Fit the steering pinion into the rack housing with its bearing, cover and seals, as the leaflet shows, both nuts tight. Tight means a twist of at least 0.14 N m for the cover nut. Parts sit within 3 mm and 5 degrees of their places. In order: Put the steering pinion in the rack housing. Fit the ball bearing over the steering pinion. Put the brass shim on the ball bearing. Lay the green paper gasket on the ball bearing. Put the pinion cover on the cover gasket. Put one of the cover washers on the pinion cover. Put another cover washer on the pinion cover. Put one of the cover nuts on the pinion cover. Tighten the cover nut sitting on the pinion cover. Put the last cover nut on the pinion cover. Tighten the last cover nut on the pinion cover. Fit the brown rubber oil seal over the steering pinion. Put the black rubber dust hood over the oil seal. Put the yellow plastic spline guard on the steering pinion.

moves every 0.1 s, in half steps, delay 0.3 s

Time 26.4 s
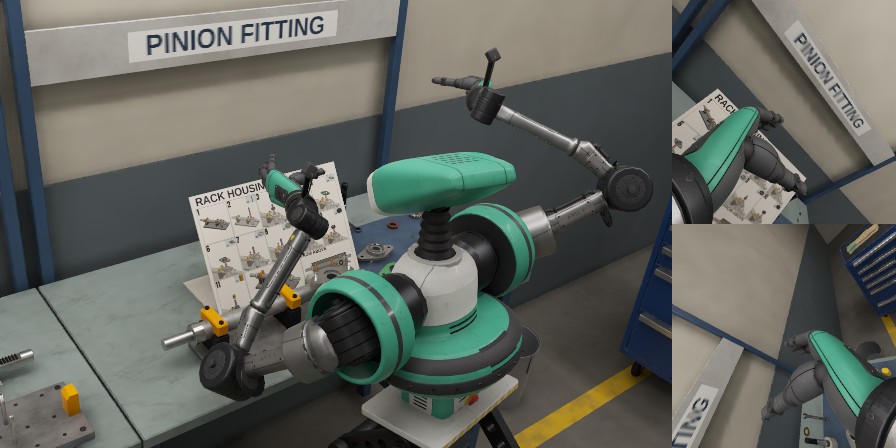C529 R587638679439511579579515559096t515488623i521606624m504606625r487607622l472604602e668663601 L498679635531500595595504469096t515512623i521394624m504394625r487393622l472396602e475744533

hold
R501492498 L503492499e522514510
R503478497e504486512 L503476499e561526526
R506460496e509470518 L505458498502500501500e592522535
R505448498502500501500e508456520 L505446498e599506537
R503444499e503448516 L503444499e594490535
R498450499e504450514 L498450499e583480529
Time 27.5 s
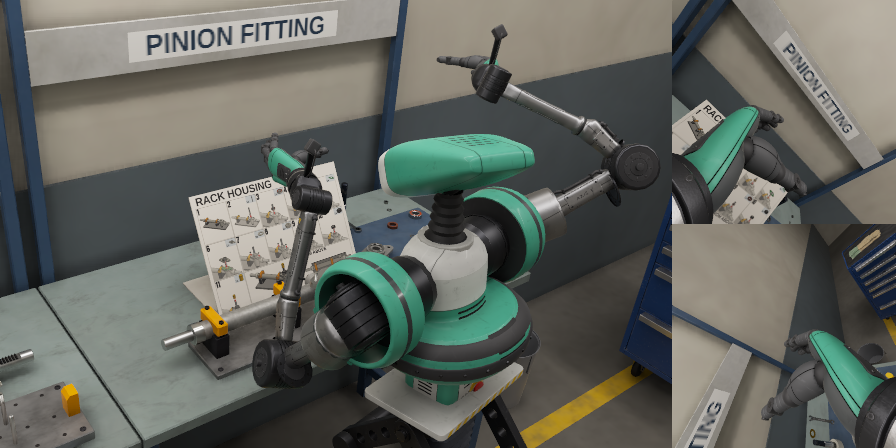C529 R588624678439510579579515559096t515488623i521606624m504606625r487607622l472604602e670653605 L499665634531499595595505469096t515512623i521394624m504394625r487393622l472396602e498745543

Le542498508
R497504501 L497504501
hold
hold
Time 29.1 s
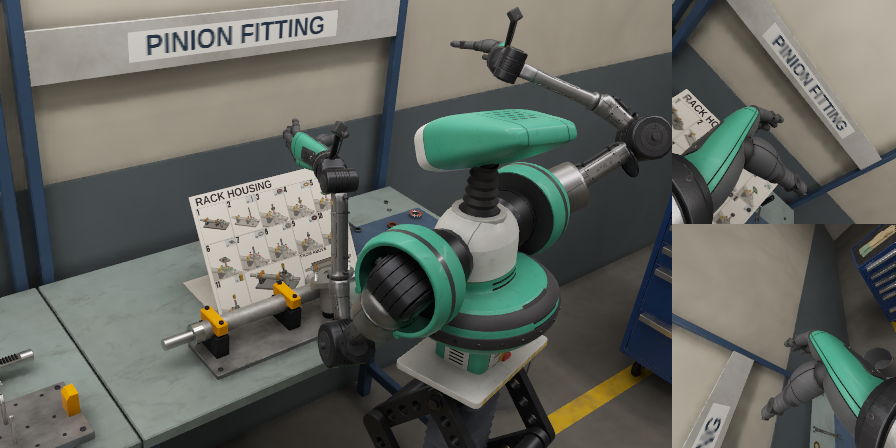C529 R598620696436511576577515563096t515488623i521606624m504606625r487607622l472604602e682645626 L511661648527500596596504473096t515512623i521394624m504394625r487393622l472396602e530741558

B499470508
B499479506
B499489503
hold
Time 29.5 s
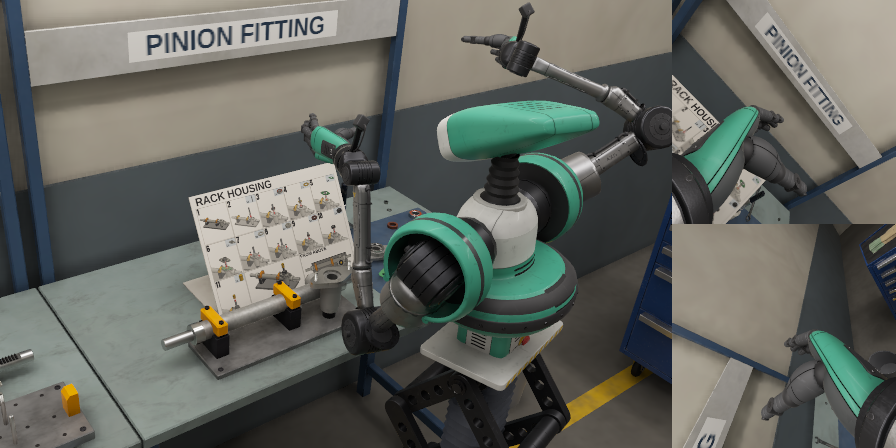C529 R605620709433511574574515565096t515488623i521606624m504606625r487607622l472604602e692645642 L520661658524500597597504476096t515512623i521394624m504394625r487393622l472396602e542741568

hold
hold
hold
hold
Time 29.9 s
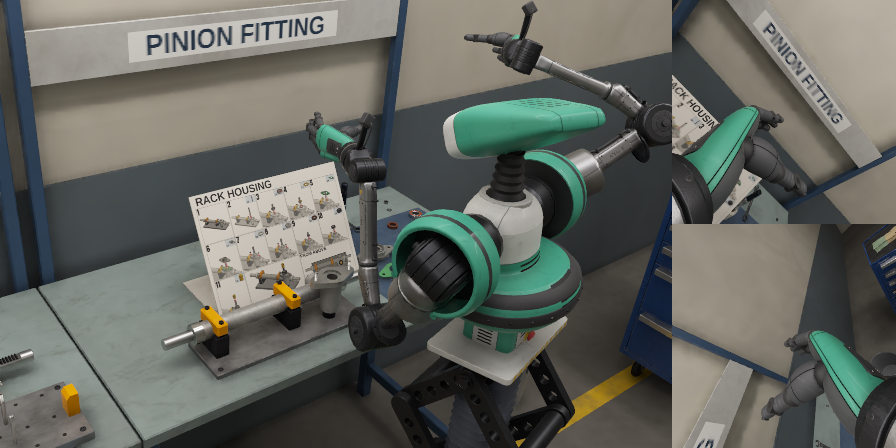C529 R606620711433511573574515566096t515488623i521606624m504606625r487607622l472604602e695645647 L522661660523500597597504477096t515512623i521394624m504394625r487393622l472396602e546741572

hold
Ri498500500m500487500r500495501
Ri496500500m500461491r500472499l501485506
Ri495500500m501443468r501440477l505454502
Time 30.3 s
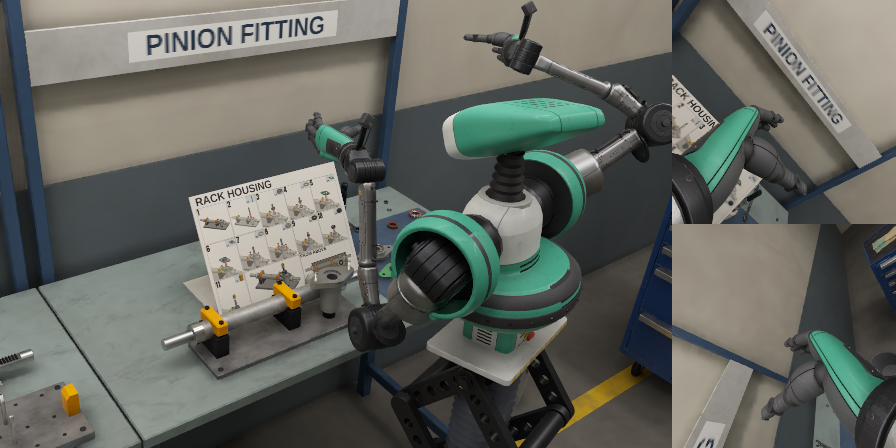C529 R606620711433511573574515566096t515488623i521606624m504606625r487607622l472604602e695645647 L522661660523500597597504477096t515512623i521394624m504394625r487393622l472396602e546741572

Rm502453453r502441452l507436478
Ri498500500m502476459r504465447l506452454
Rm501494478r502491466l504479458
Rl501499476
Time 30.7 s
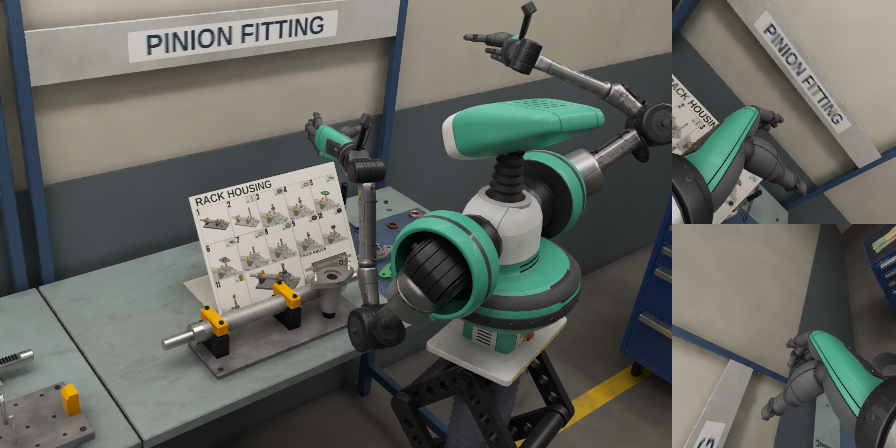C529 R606620711433511573574515566084t515488623i518606624m504568616r486575620l473586609e695645647 L521661660523500597597504477096t515512623i521394624m504394625r487393622l472396602e546741572

Rl501500495
Rr500500499l501500498
R496500500500498500500l500501499
R487504501497492501500l500501499
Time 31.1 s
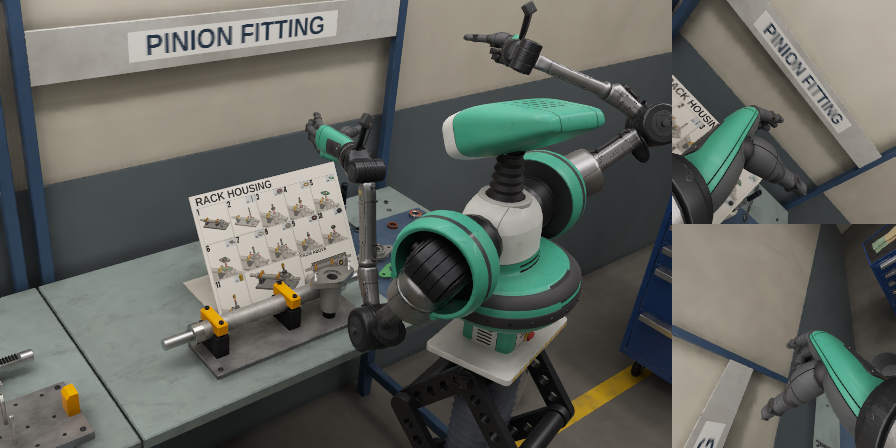C529 R606620711433511573574515566072t515488623i516605624m506544575r490540567l478538563e695645647 L521661660523500597597504477096t515512623i521394624m504394625r487393622l472396602e546741572

R475508502492486503500l500501499e497500507
R463510503489482506500e496498509
R452512500488476508500e494498513
R442514498485468509500e494504519
R433514494483462512500e493504521
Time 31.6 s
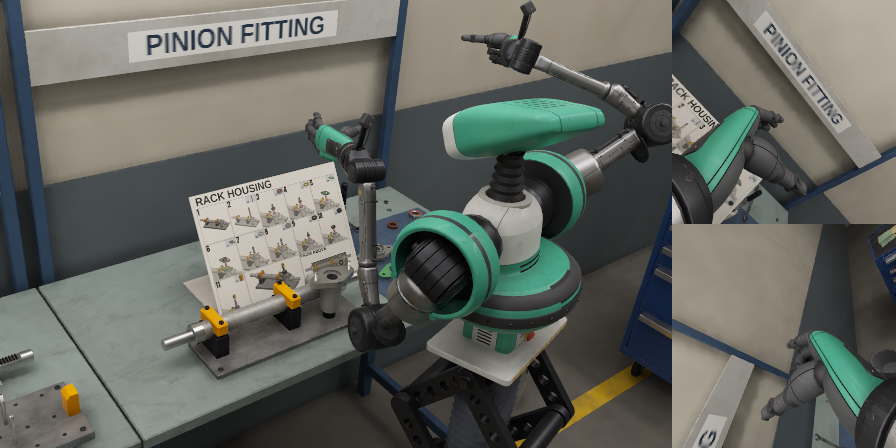C529 R604621711430512571572516568072t515488623i516605624m506544575r490540566l479539561e695645648 L521661660523500597597504477096t515512623i521394624m504394625r487393622l472396602e546740572

R425510490479458517500e491506525
R421506484477454522500e488506527
R418498478477452527500e488508532
R417488474474450534500e487510534
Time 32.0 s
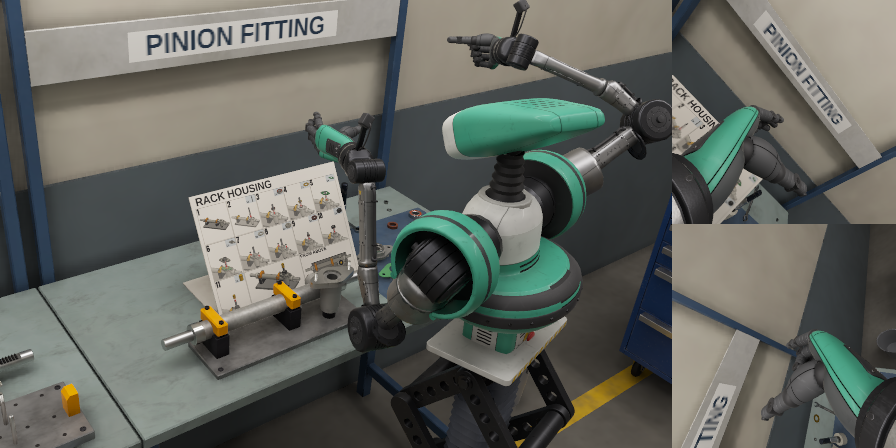C529 R592624710416513553554528579072t515488623i516605624m506544575r490540566l479539560e693645651 L521661660523500597597504477096t515512623i521394624m504394625r487393622l472396602e546740572

R422474474473448540500e484512536
R430460475472448549500e483518538
R442442483470452557500e482518540
R459430495464456565500e482522540
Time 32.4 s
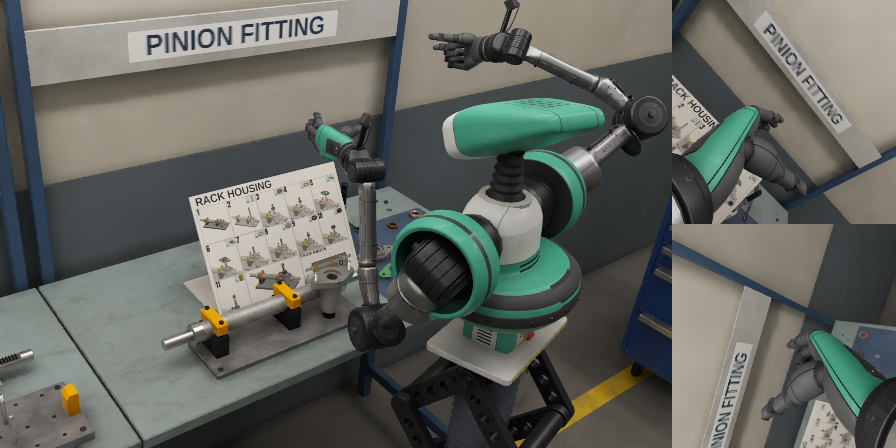C529 R575623706402502522520549585072t515488623i516606624m506544575r490540566l479539560e691645657 L521661660523500597597504477096t515512623i521394624m504394625r487393622l472396602e546740572

R475418511458460573500e480526544
R490420526442464581500e477532547
R502434540422466581500e476538548
R505460546406466572500
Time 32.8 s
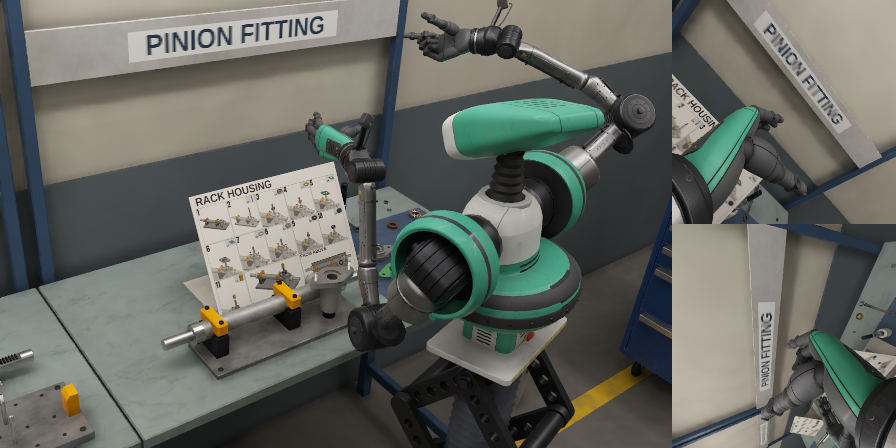C529 R562612701406466492471564571072t515488623i516606624m506544575r490540566l479539560e687648665 L521661660523500597597504477096t515512623i521394624m504394625r487393622l472396602e546740572

R504486550395464562500
R501508551388462555500
R499526556383460550500e479544532
R498542563380462547500e479552532
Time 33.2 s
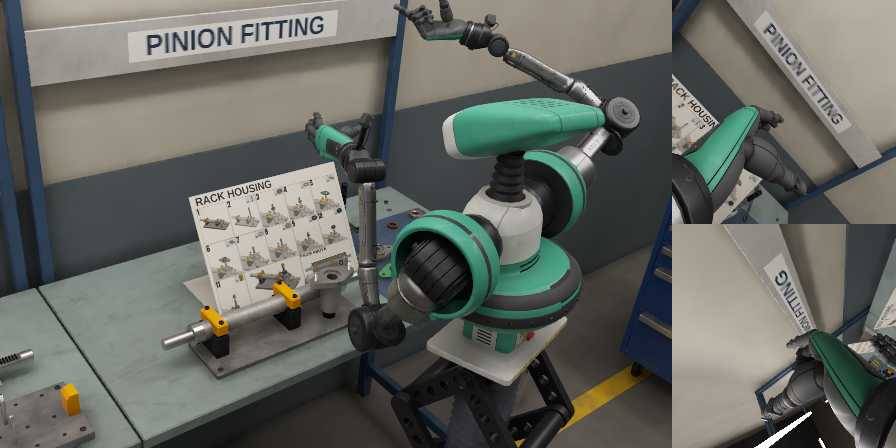C529 R563597708439421503424559527072t515488623i516606624m506544575r490540566l479539560e683655674 L521661660523500597597504477096t515512623i521394624m504394625r487393622l472396602e546740572

R497560569379466544500
R495576570380470542500
R491592564382472539500e485552519
R489606554381474536500e488556517
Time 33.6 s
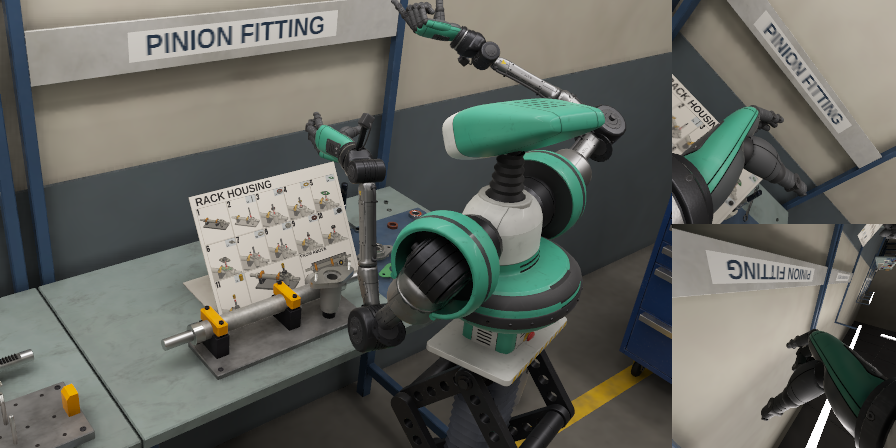C529 R564601722462426555408523468072t515488623i516606624m506544575r490540566l479539560e678663680 L521661660523500597597504477096t515512623i521394624m504394625r487393622l472396602e546741572

R487616544382476533500e488554512 Le501502498
R486622535382480528500e490548508
R489636530382486524500e491546505
R492642523384492520500e495544502
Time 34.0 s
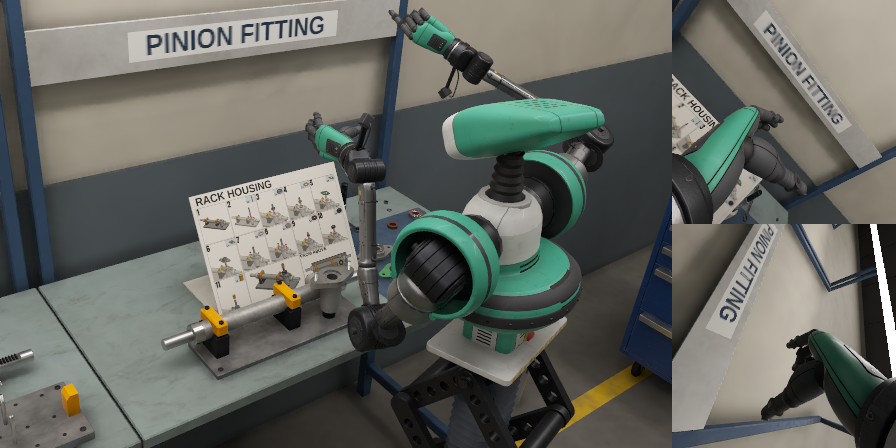C529 R562622737461479590419462456072t515488623i516606624m506544575r490540566l479539560e675674684 L521661660523500597597504477096t515512623i521394624m504394625r487393622l472396602e546741572

R494654517383496517500e498540499
R500652509384502514500e499536497
R505644498388506509500e500532496
R508634486396506506500e501532494
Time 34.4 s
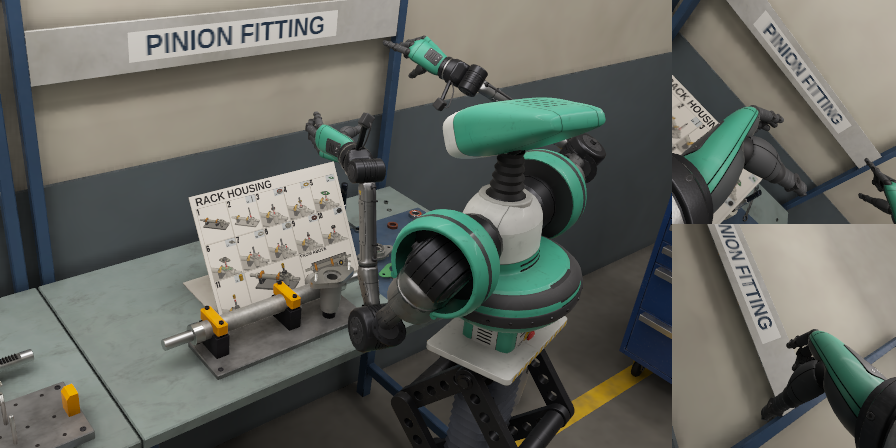C529 R559651742450542576434425497072t515488623i516606624m506544575r490540566l479539560e674684686 L521661660523500597597504477096t515512623i521394624m504394625r487393622l472396602e546740572

R513618477406508504500e501528494
R513600471413508503500e501524494
R512584468423508500500e501522494
R511568470435506499500e502514495
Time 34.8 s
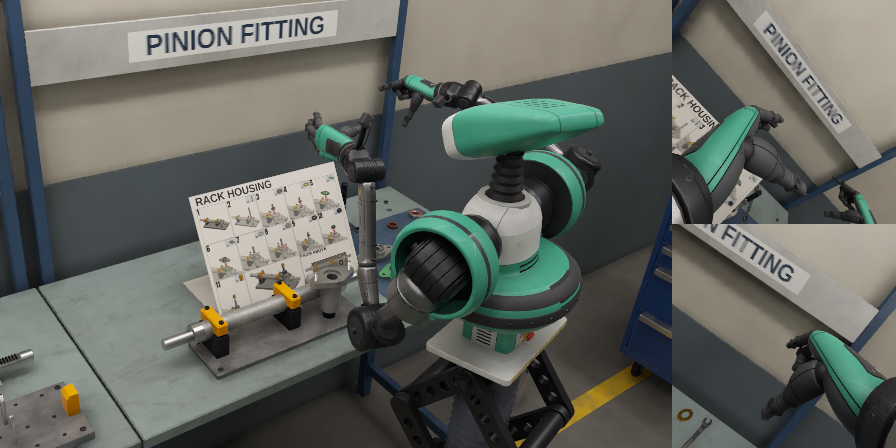C529 R560682741445579528441440554072t515488623i516606624m506544575r490540566l479539560e674692685 L521661660523500597597504477096t515512623i521394624m504394625r487393622l472396602e546741572

R511554470445504500500e502514495
R510540474456504500500
R507530479465504500500
R505520485477502498500
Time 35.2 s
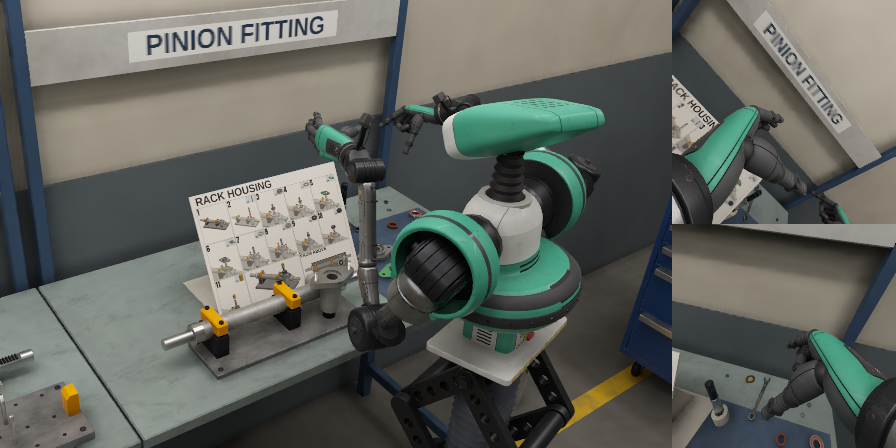C529 R562699734443582490446472579072t515488623i516606624m506544575r490540566l479539560e674697683 L521661660523500597597504477096t515512623i521394624m504394625r487393622l472396602e546740572

R501510492487500499500
hold
hold
hold
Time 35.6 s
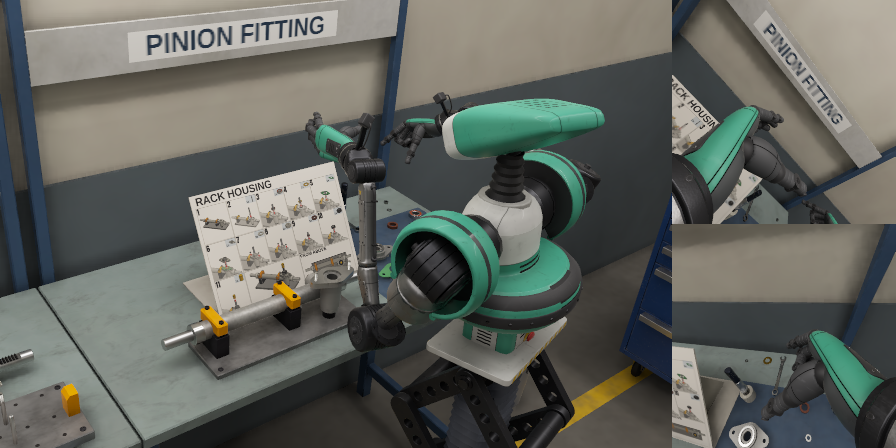C529 R563707728442574467449498586072t515488623i516606624m506544575r490540566l479539560e674700682 L521661660523500597597504477096t515512623i521394624m504394625r487393622l472396602e546741572

R493510492t500503501i500497501 L475516473500492496500e471506463
R481524485t500509501i499492501 L449532448498484490500e441512425
R470534480t500511501i500489501 L431542429497480488500e426510401
R464536477t500512500i500488500 L427542428497480488500e429502394
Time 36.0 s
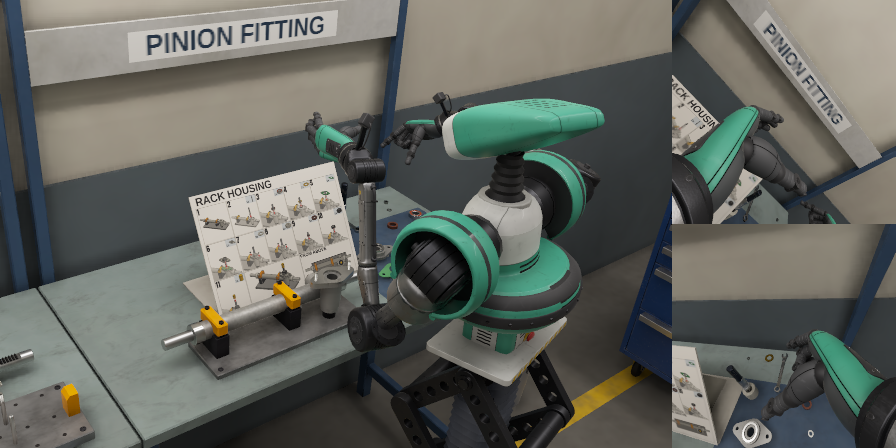C529 R563708727442574465448500586072t515488623i516605624m506544575r490540566l479539560e674700682 L521661660523500597597504477096t515512623i521394624m504394625r487393622l472396602e546741572

R464540477t500511500i500487500 L427544428497480488500e449502398
R464542477t500512500i500487500 L430544431496480489500e482506417
R466542478t500514500i500487500 L432544432496480489500e507512435
R466540478t500508500i500494500m500500499r500500499l500500499 L432542432497480488500e518512445
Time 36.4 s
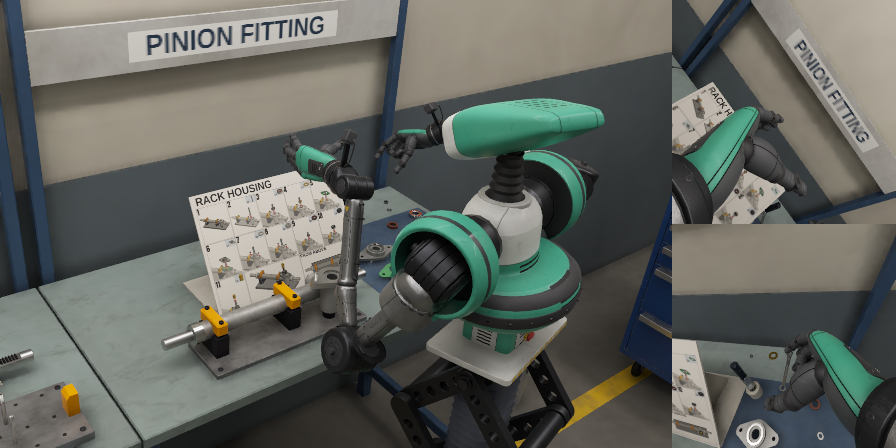C529 R557715724442574465448500586052t515501624i515592625m506544575r490540566l479539560e673699683 L507670646509500600600495491096t515512623i521394624m504394625r487393622l472396602e533742555

R468536479t501523497i502479497m500500497r500500498l500500497 L430542431497480488500e520510450
R473530481t500501500i500498500m500499500r500501500l501500500 L428542430497478488500e521508454
R485516489t500501500i500498500m500500501r500500501 L428542430495478487500
R495506496t499493501i498508501 L430544431495478487500
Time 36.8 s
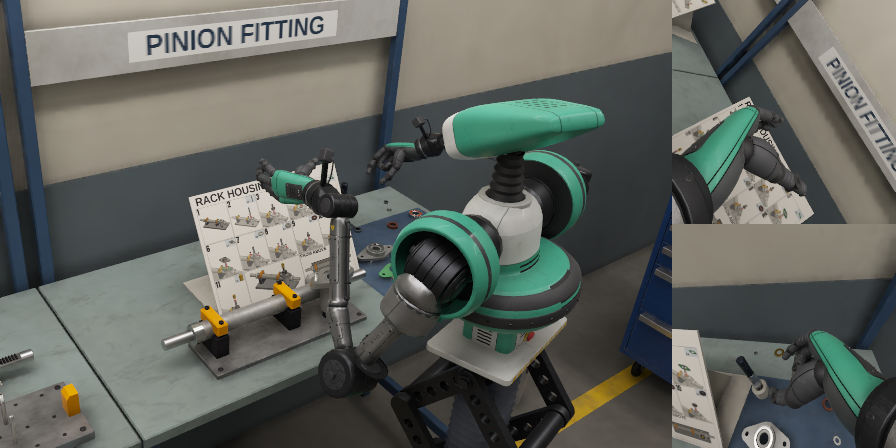C529 R550723719442574465448500586032t515514624i515578625m506544574r490540566l478539560e670701684 L492679633495503600599487505096t515512623i521394624m504394625r487393622l472396602e532744540

L430544431497478488500
R500500500498500499500 L430544431497478488500e516502465
Ri500501500 L428542430497480488500
L427542432496480489500
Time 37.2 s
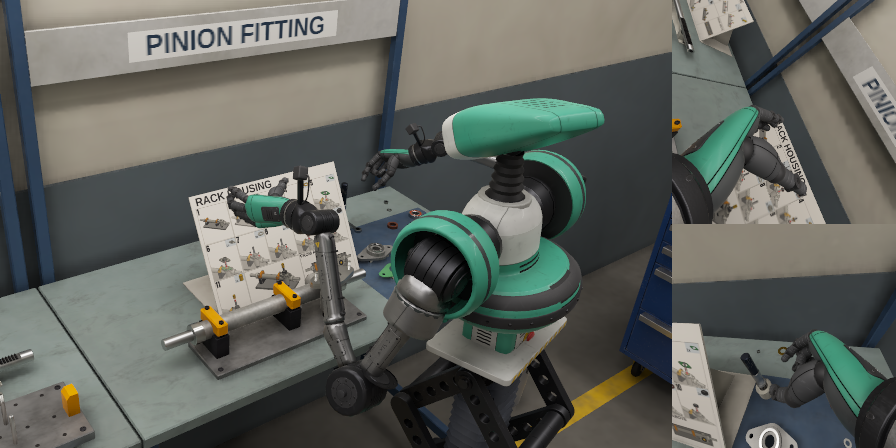C529 R547726717442574466448500586026t515518624i516574625m506544574r490540566l479539560e668704684 L478686620483506598596479518096t515512623i521394624m504394625r487393622l472396602e536746531

L427542432497478488500
L430542431497478488500e503498484
L430542431497478488500e498496484
L430542431497478488500e497496488
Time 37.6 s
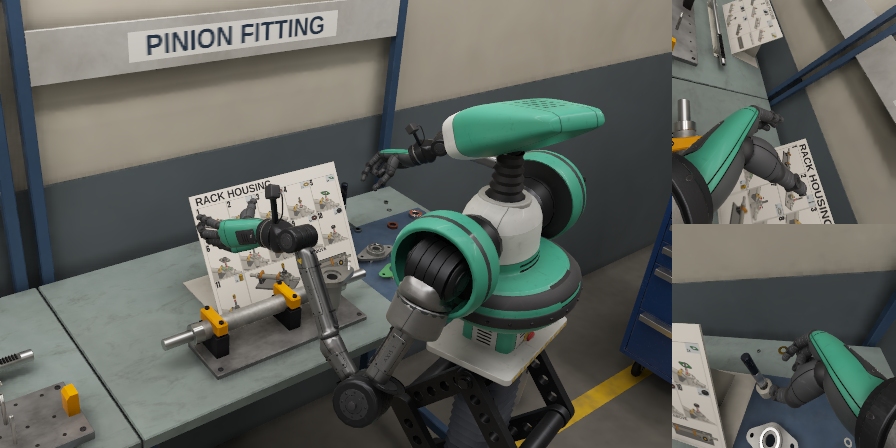C529 R547726717443574465448500586028t515517624i515576625m506544574r490540566l479539560e667705684 L461697605468511594590472534096t515512623i521394624m504394625r487393622l472396602e539746524

L427542432497478488500e494494493
L427542432495478487500e489494495
L427542432494478489500e486492496
L428542430497478488500e483494499
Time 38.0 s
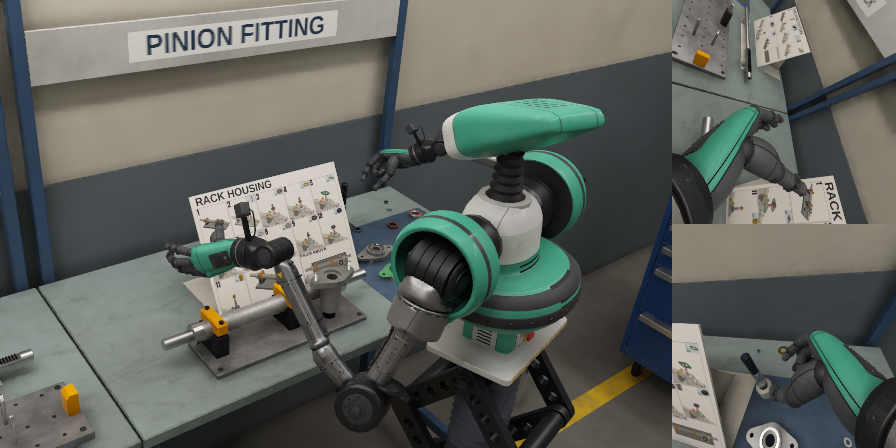C529 R547726717443574465448500586028t515517624i515576625m506544574r490540566l479539560e667705684 L446706591456516588581465547096t515512623i521394624m504394625r487393622l472396602e539746521

L430542431497478488500e480492500
L430542431497478488500e476490500
L431540434496478489500e473486501
L437536441496480489500
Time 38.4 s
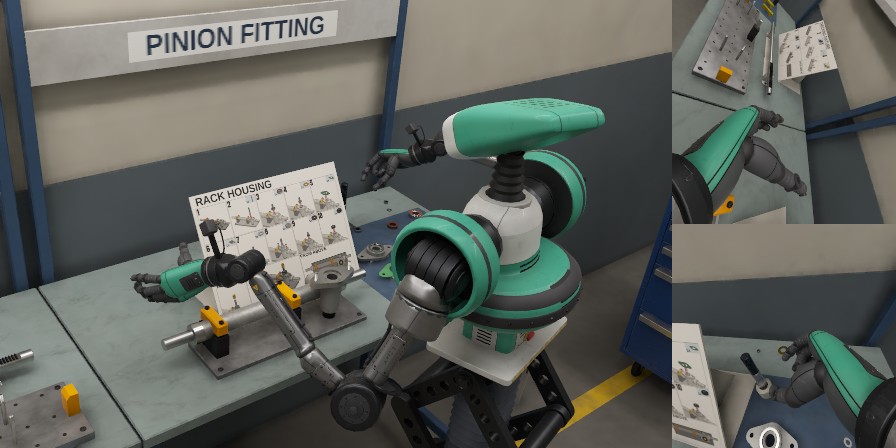C529 R548726717443574465448500586028t515517624i515576625m506544574r490540566l479539560e667705684 L431715577445523581570459559096t515512623i521394624m504394625r487393622l472396602e537744520

L460524462
L485508484499494497500
hold
hold
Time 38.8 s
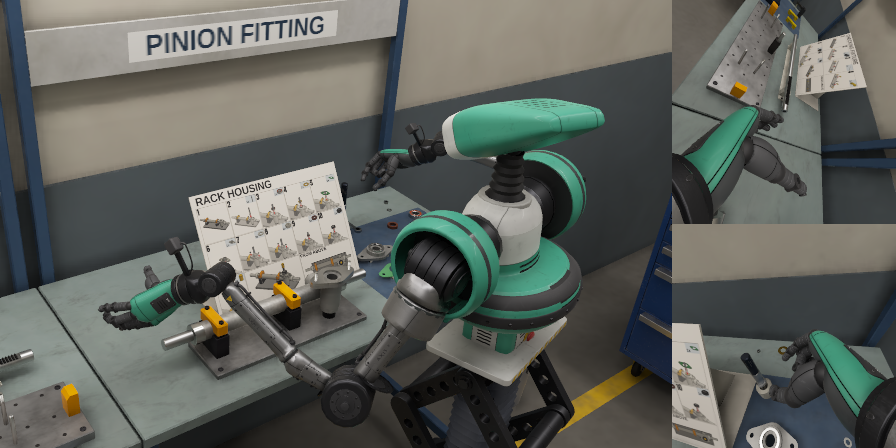C529 R547726717443574465448500586028t515517624i515576625m506544574r490540566l479539560e667705684 L417723565437529572558456569096t515512623i521394624m504394625r487393622l472396602e532742520

hold
hold
hold
hold
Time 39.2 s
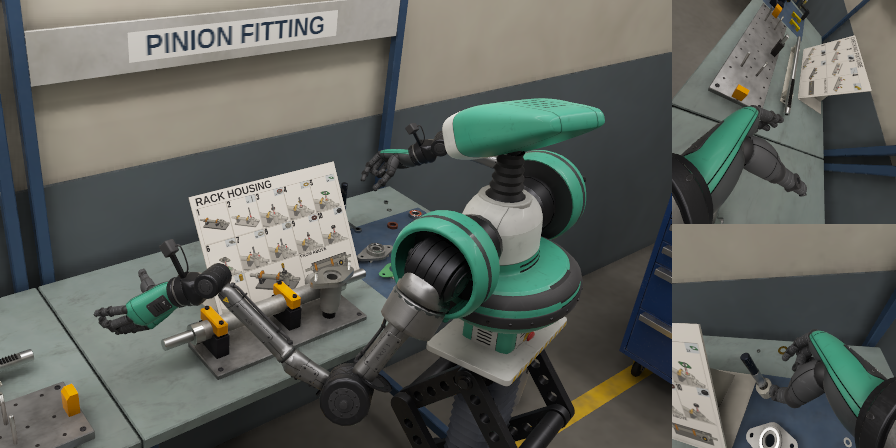C529 R548726717443574465448500586028t515517624i515576625m506544574r490540566l479539560e667705684 L417723564436530571557456569096t515512623i521394624m504394625r487393622l472396602e531742521

hold
R477506492t500505500i500496500
R451512482501500498500
R431516473t500505500i500496500
R430514471503500499500t500504500i500496500
R444512473t500505499i500495499m500500499r500500499l500500499
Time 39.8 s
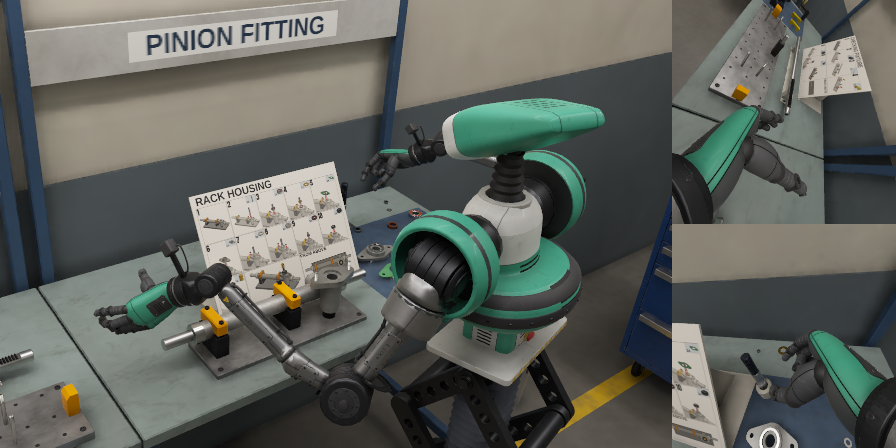C529 R546727717443574465448500586027t515518624i515576625m506544574r490540566l479539560e666706685 L417723564436530571557456569096t515512623i521394624m504394625r487393622l472396602e531742521

R464506477t502520495i503480495m500500497r500500497l500500498
R483502488t500501500i500500501m500499500r500501500l500500499
Rt501512497i501489498m500500499r500500499l500500499
Rt499490502i498509502m500500502r500500501l500500501
